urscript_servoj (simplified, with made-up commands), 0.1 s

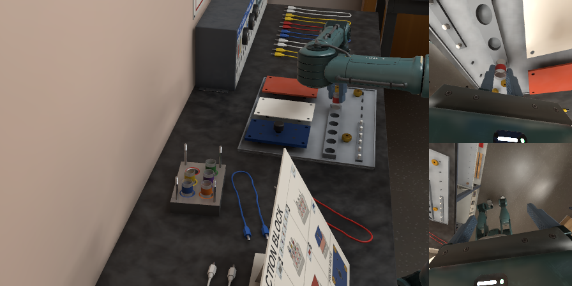R joints 107 40 -70 106 -67 115 -107, 382 -165 327, 0 0 -100, 0 -100 0, 110. L joints 82 52 -90 95 89 -73 159, 504 236 59, 9 -19 -98, 89 45 -1, 24. Torso joints 406. Base. Camera -882 1143 889, 79 -31 -52, -35 -94 2
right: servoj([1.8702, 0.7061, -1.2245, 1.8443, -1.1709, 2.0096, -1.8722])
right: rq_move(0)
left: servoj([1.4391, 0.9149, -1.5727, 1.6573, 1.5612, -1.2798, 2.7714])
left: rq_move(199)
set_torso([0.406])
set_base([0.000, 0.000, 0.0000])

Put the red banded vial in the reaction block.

left: servoj([1.4720, 0.9209, -1.5501, 1.6680, 1.5846, -1.3261, 2.7767])
left: rq_move(211)
set_base([0.000, 0.000, -0.0002])
